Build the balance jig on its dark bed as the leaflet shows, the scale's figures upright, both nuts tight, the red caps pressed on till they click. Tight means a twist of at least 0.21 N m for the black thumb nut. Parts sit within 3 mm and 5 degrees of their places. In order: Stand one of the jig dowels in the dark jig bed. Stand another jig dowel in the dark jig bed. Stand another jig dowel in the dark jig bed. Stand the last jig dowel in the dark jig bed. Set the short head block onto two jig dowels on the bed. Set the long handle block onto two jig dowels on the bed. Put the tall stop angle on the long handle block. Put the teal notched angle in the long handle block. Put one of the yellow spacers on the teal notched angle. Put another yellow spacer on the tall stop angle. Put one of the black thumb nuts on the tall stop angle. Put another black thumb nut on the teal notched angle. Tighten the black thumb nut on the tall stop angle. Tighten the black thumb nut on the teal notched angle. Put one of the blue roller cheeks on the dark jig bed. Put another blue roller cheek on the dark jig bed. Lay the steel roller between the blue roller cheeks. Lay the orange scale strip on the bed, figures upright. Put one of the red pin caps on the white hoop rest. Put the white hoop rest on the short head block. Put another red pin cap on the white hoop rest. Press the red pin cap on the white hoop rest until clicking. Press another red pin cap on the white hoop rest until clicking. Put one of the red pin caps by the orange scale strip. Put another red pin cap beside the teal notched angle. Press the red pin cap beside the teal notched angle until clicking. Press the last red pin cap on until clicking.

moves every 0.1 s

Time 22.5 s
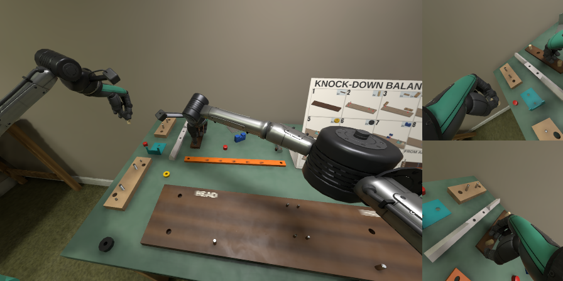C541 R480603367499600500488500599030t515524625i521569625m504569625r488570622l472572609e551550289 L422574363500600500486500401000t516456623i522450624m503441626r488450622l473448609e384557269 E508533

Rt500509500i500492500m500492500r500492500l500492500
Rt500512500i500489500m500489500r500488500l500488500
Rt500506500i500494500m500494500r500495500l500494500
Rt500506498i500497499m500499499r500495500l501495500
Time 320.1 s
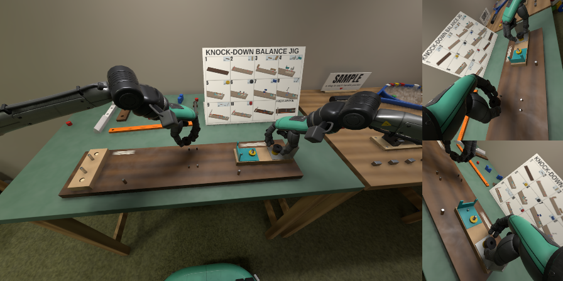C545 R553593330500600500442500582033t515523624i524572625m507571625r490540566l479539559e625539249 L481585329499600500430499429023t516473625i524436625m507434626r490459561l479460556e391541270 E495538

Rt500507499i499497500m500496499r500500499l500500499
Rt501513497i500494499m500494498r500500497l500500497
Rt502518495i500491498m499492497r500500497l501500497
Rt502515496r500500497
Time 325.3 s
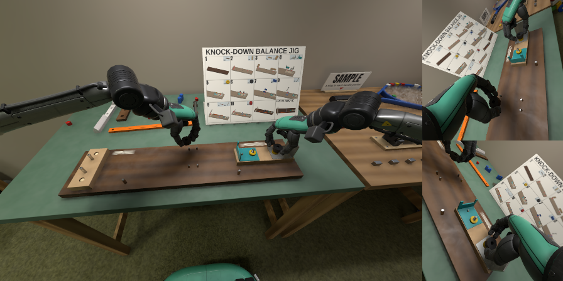C545 R553593330500600501442499582029t515524624i523569625m506569625r490540566l479539559e625539249 L481584329499600500430499429023t516473625i524436625m507434626r490459561l479460556e391541270 E495538

Ri500497500m500496500
Ri500496500
Rt500505499i500499499l500500499
Rt501512498i500497499m500497499r500500498l501500498
Rt500506500i500499500m500499500r501500500l501500500
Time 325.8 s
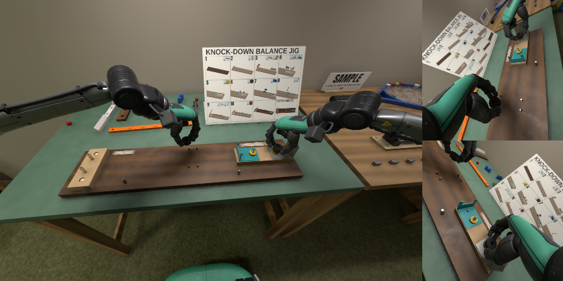C546 R553593330500600501442499582025t515525624i523566625m506565625r490540566l479539559e625539249 L481584329499600500430499429023t516473625i524436625m507434626r490459561l479460556e391541270 E495538

Rt500502500i500501501
Rt500508498i500498500m500494498r500500499l500500499
Rt501516495i499494498m500491496r499500497l500500497
Rt501517495i499493498m500491496
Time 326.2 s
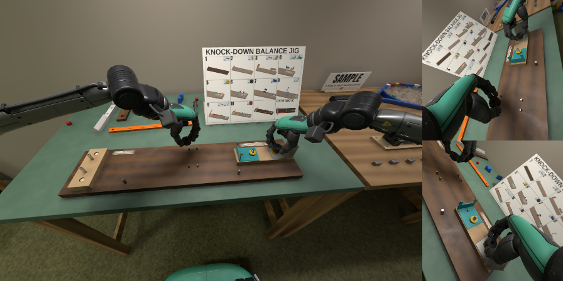C546 R553593330500600501442499582022t515528624i523563624m506565625r490540564l479539557e625539249 L481584329499600500430499429023t516473625i524436625m507434626r490459561l479460556e391541270 E495538

R500500499500501500500t501517495i499494498m499489496r500500497l501500497
R500499500500509500500r500500497
R500499500500518500500l501501498
R500500500500526500500t501516496r500500497l500500498
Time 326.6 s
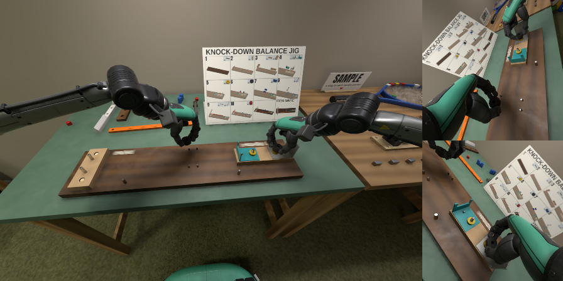C546 R553593330500600501457500590021t515528624i523563624m506565625r490540561l479540555e625539249 L481584329499600500430499429023t516473625i524436625m507434626r490459561l479460556e391541270 E495538

R500500500500531500500l500500498
R500500500500533500500t501515496i500495499r500501497l500500498
R500500500500533500500t501514496l500501498e493503520
R500500500500533500500t500513496i500496499m500491497r500501498
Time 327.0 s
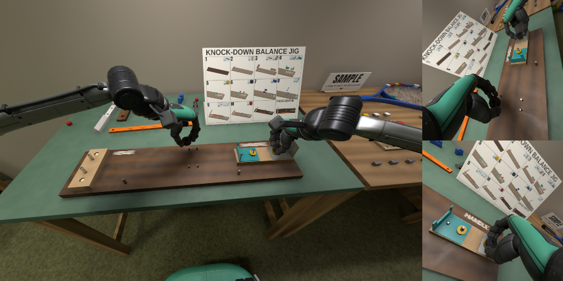C545 R553593330500600501497499600021t515528624i524563624m506565625r490541558l479540553e623541255 L481585329499600500430499429023t516473625i524436625m507434626r490459561l479460556e391541270 E495538

R500499499500533500500t500511497i499497499m500492497r500501498l500501499
R500500499499532500500t500511497l500501499
R500500500499532500500t500510497r499501499
R500500500500529500500r499502499l500501499
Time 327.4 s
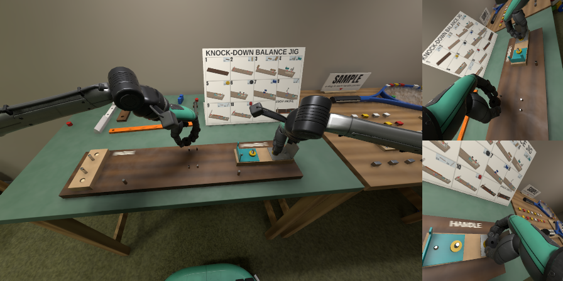C545 R553593330500600501548500588022t515528624i523563624m506565625r490542556l478541551e618544266 L481585329499600500430499429023t516473625i524436625m507434626r490459561l479460556e391541270 E495538

R500499499500523499500
R500499499499514499500t501512497m500491497
Rt501514496i500496499m500490496
hold
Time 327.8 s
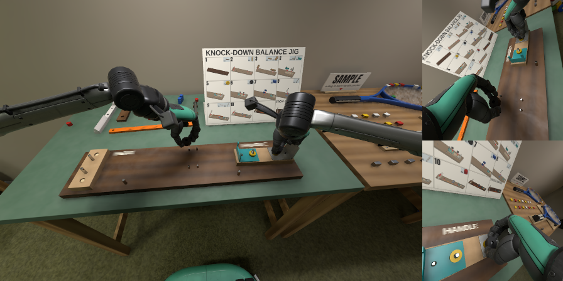C545 R553593330500600500563500578021t515528624i523563624m506565625r490543556l478542551e614546272 L481585329499600500430499429023t516473625i524436625m507434626r490459561l479460556e391541270 E495538

hold
Rt500507499i499498500m500495499
Rt499500500i499500500m499500500
Rt500499500i500501500m500501500
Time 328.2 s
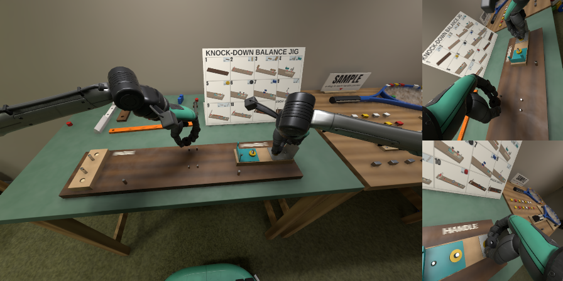C545 R553593331501600500562500578023t515527624i523564625m506566626r490543556l478542551e614546272 L481585329500600500430499429023t516473625i524436625m507434626r490459561l479460556e391541270 E495538

Rt500498500i500502500m500501500
Rt500498500i500502500m500502500
Rt500497500i500503500m500502500
Ri500503500m500503500
Ri500503500m500503500r500499501l500500501
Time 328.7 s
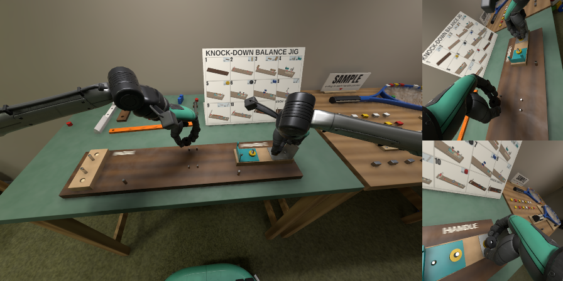C545 R553593330501600500562500578029t515524624i523567625m506569626r490543556l478542551e614546272 L481585329499600500430499429023t516473625i524436625m507434626r490459561l479460556e391541270 E495538

R500500500t500498500i500503500r500498504l500498504
Ri500503500l501497504
R500500500501494500500r500499507l500499504
R500500500500483500500m500501500r500499505l501500502
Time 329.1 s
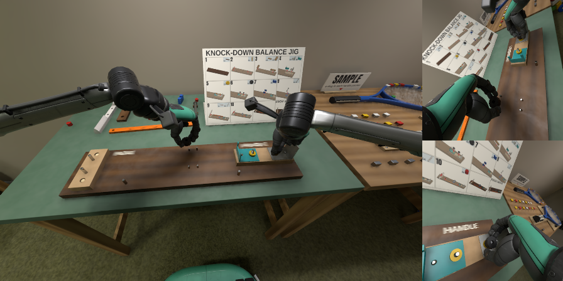C545 R553593330501600500560499580034t515522624i523571625m506571626r490541560l478539555e614546271 L481585329500600500430499429023t516473625i524436625m507434626r490459561l479460556e391541270 E495538

R500500500500472500500r500500504l500500502
R500499499500464501500i500501501r500500502
R500499499500460501500r500500502l500500502
R500499499500459500500
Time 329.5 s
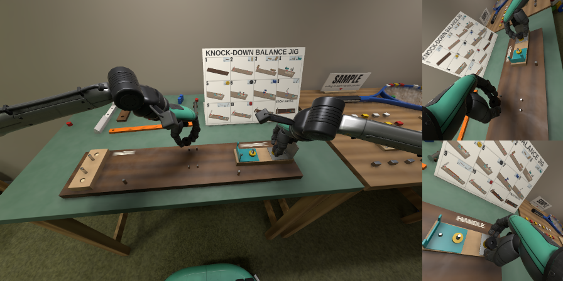C545 R553593330500600500516500599035t515522624i523572626m506572626r490541565l478539557e621542260 L481585329500600500430499429023t516473625i524436625m507434626r490459561l479460556e391541270 E495538

R500500500501459500500l501500502
R500499500501459501500r500500501
R500499500500462501500
R501499500500467501500l500500501
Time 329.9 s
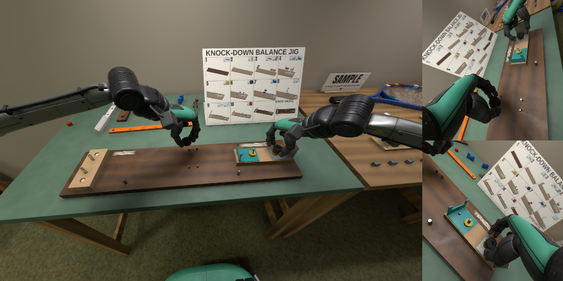C545 R553593330501600500459500591035t515522624i523572626m506572626r490540566l479539559e625539250 L481585329500600500430499429023t516473625i524436625m507434626r490459561l479460556e391541270 E495538

R501499500500477501500
R500499501501489501500
hold
hold
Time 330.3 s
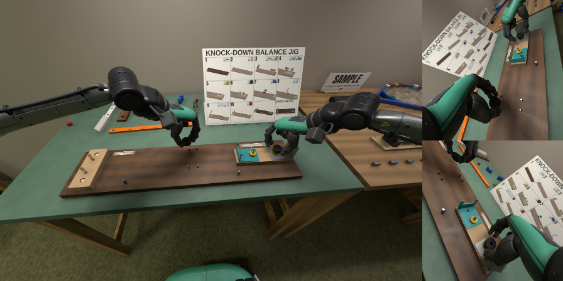C545 R553593330500600501441499580035t515522624i523572626m506572626r490540566l479539559e625539249 L481585329500600500430499429023t516473625i524436625m507434626r490459561l479460556e391541270 E495538

Rt500501501i500499500m500499500
R500500499
Rt500504500i500494499m500494499
Rt500506500i500493500m500494500
Rt500506500
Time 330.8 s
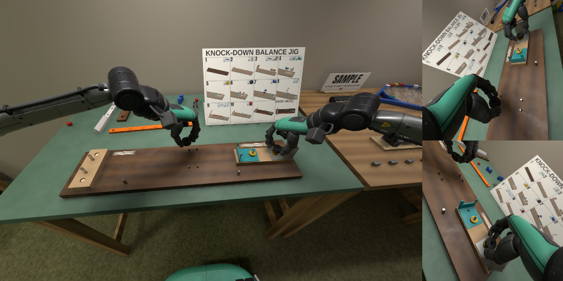C545 R553593330500600501441499581027t515525625i523566626m506567625r490540566l479539559e625539249 L481585329499600500430499429023t516473625i524436625m507434626r490459561l479460556e391541270 E495538

Rt500504499i500500499m500500499
Rt501509498i500499499m500499499r500500498l500500498
Rt500505498i500501499m500500499r500500497
R500500500500505500500t501505499l501500497
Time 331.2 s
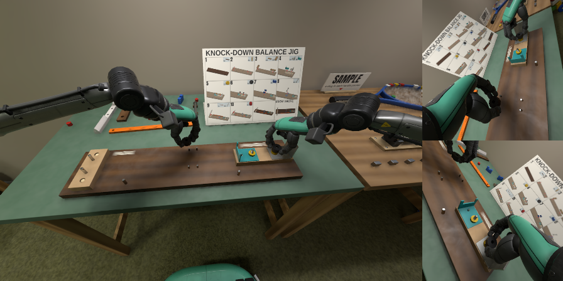C545 R553593330500600501441499581024t515528624i523566625m506567625r490540564l478539558e625539249 L481585329499600500430499429023t516473625i524436625m507434626r490459561l479460556e391541270 E495538

R500499500500514500500t501506499i500499500m500497499r500500497
R500499500500523500500i500498500r500500497l501501498
R499499501500529500500t501508498i499497499m500495498l501501498
R500500501500532500500t501509497i499496499m500494498r500500497l500500498
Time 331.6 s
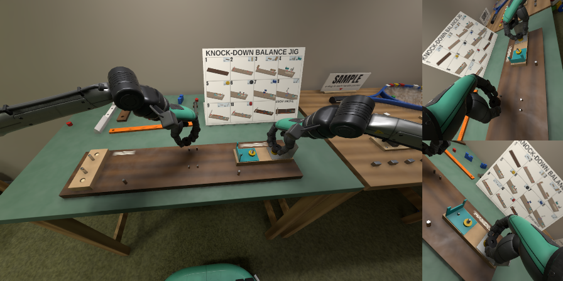C545 R553593330500600501473499596023t515529624i523565625m506567625r490540561l479540555e625540250 L481585329499600500430499429023t516473625i524436625m507434626r490459561l479460556e391541270 E495538

R500500500500533500500t501511497i499496499m500493498l500500498
R500499500500533500500t501513496i500495499m500493498r500501497l500500498e492504522
R500499500500533500500t502515495i499494498m500492497r500501497l500501498
R500499500500533500500l500501498
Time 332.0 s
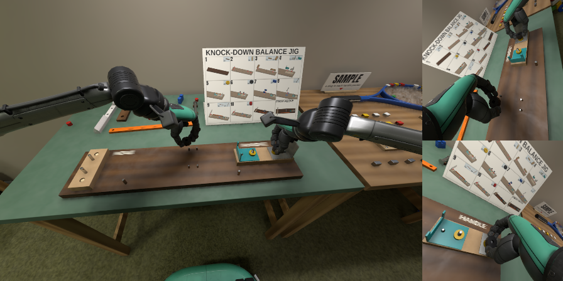C545 R553593330500600501520499598021t515529623i523565624m507567625r490541558l479541552e622542258 L481585329499600500430499429023t516473625i524436625m507434626r490459561l479460556e391541270 E495538

R500500500499533500500t502517495i499492498m499489496r500501498
R500499500499531499500l500501499
R500499500499528499500r500501499
R500499500500520500500
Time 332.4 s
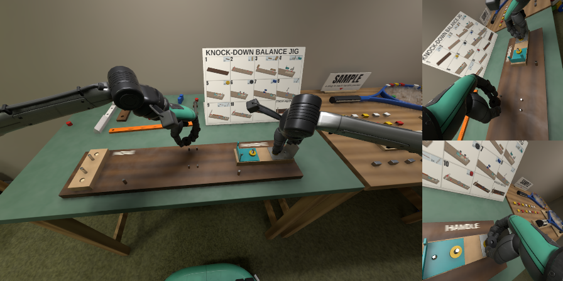C545 R553593330500600501559500581021t515529624i523564624m506566624r490542556l478542551e615545270 L481585329499600500430499429023t516473625i524436625m507434626r490459561l479460556e391541270 E495538

R500499500500509500500t502517495i499494498m500491497r500501499
hold
Rt502516496i499495499
Rt501515496m500492497
hold
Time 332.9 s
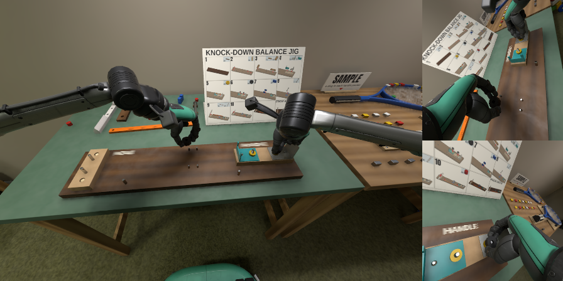C545 R553593331500600501562499578021t515529624i523564625m506566625r490543556l478542551e614546272 L481585329500600500430499429023t516473625i524436625m507434626r490459561l479460556e391541270 E495538

Rt501511497i500496499m500494498
Rt500504499i500499499m500498499
Rt500499500i500501500m500501500
Rt500499500i500501500m500501500
Rt500498500i500502500m500502500
Rt500498500i500503500m500502500
Rt500496500i500504500m500504500
R500500499m500502500r500500501l500500501
Rt500497500i500503500r500500503l501498503
